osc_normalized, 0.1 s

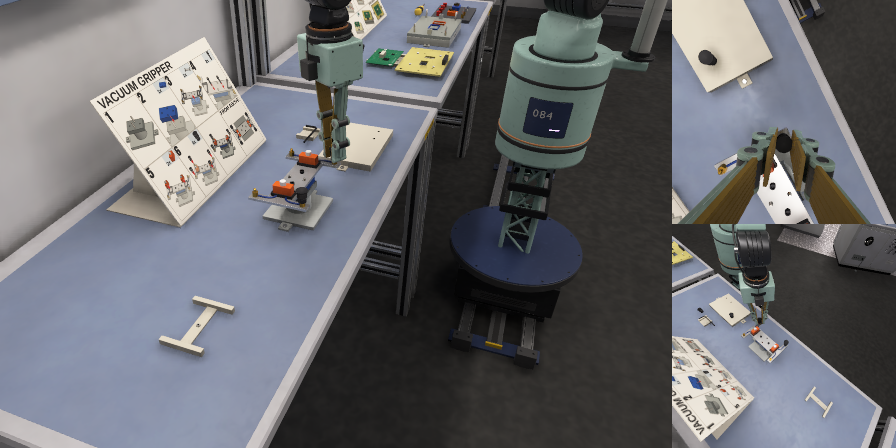R 801 -435 119, 1 5 -100, 57 82 5, 20. Base. Camera 1777 -49 682, -75 -29 -59, -36 93 0

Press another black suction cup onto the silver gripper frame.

[0.000, 0.000, 0.000, 0.000, 0.000, 0.000, 0.64, 0.000, 0.000, 0.000]
